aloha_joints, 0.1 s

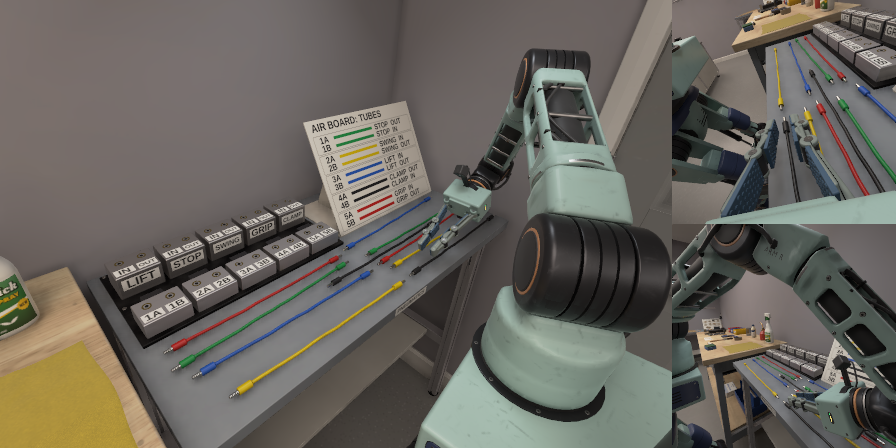R joints 65 63 -1 77 28 100 19, 300 -284 57, 9 89 -44, 100 -10 0, 20. Torso joints 368. Base. Camera 42 395 518, 53 -67 -52, -77 -64 4
[1.130, 1.099, -0.017, 1.343, 0.487, 1.739, 0.329, 0.15, 0.368, 0.000, 0.000, 0.000]

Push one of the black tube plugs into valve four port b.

[1.127, 1.098, -0.016, 1.361, 0.488, 1.723, 0.324, 0.15, 0.368, 0.000, 0.000, 0.000]
